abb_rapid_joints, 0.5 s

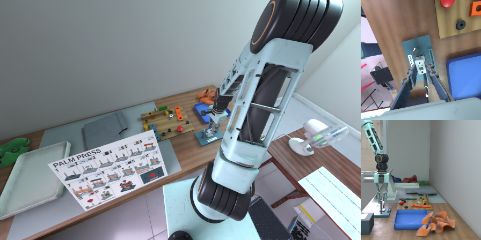R joints 36 31 12 124 -13 27 -116, 386 -171 94, 0 1 -100, 98 20 0, 26. Torso joints 405. Base. Camera -5 119 736, 62 -13 -78, -21 -98 0
MoveAbsJ [35.8,30.9,11.6,123.6,-12.6,26.8,-116.1], vmax, fine, tool0;
g_MoveTo 25.5;
Set_torso [405.3];
Set_base [0.0,0.0,0.0];

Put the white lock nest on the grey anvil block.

MoveAbsJ [34.3,35.0,9.8,123.6,-14.3,22.3,-114.5], vmax, fine, tool0;
g_MoveTo 0.0;
